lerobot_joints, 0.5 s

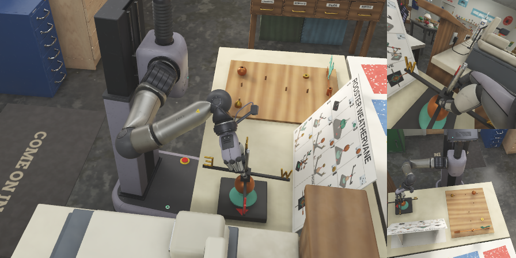R joints 150 96 60 115 -130 -102 96, 421 -469 933, 44 -3 -90, 10 -99 8, 12, tips 14 22 104, 13 55 106, 6 38 53, -8 36 47. Torso joints 573. Base. Camera 486 -1252 1799, -19 71 -67, 97 25 -1
{"j1.pos": 150.0, "j2.pos": 96.4, "j3.pos": 59.9, "j4.pos": 115.2, "j5.pos": -130.1, "j6.pos": -101.9, "j7.pos": 96.4, "grip.pos": 15, "thumb_x.pos": 14.0, "thumb_y.pos": 21.6, "thumb_z.pos": 104.3, "index_x.pos": 12.5, "index_y.pos": 54.5, "index_z.pos": 105.5, "middle_x.pos": 5.7, "middle_y.pos": 37.6, "middle_z.pos": 52.6, "ring_x.pos": -8.3, "ring_y.pos": 36.2, "ring_z.pos": 47.2, "t1.pos": 572.8, "forward.pos": 0.0, "left.pos": 0.0, "turn_left.pos": 0.0}

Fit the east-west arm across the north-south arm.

{"j1.pos": 149.9, "j2.pos": 96.7, "j3.pos": 59.9, "j4.pos": 115.5, "j5.pos": -130.3, "j6.pos": -101.8, "j7.pos": 96.6, "grip.pos": 0, "thumb_x.pos": 14.7, "thumb_y.pos": 34.6, "thumb_z.pos": 100.8, "index_x.pos": 15.0, "index_y.pos": 41.0, "index_z.pos": 101.5, "middle_x.pos": 5.7, "middle_y.pos": 37.6, "middle_z.pos": 52.6, "ring_x.pos": -8.3, "ring_y.pos": 36.2, "ring_z.pos": 47.2, "t1.pos": 572.8, "forward.pos": 0.0, "left.pos": 0.1, "turn_left.pos": 0.0}
